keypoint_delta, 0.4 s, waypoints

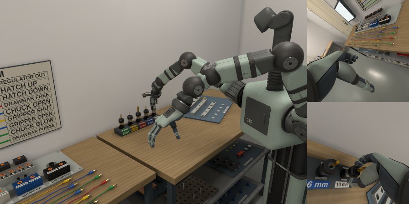R -15 629 1589, 2 100 -1, -18 1 98, 42, tips 12 12 104, 20 66 105, 5 67 105, -8 33 55. L 28 423 775, 0 100 0, 95 0 33, 81, tips 13 10 103, 18 -89 104, 3 -89 105, -11 -90 102. Base. Camera 1579, -1 35 94, 100 3 0

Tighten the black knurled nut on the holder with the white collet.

R503501500545501532447501467t500499500i500500500r500500500 L499500501501501499501500499 B500500500
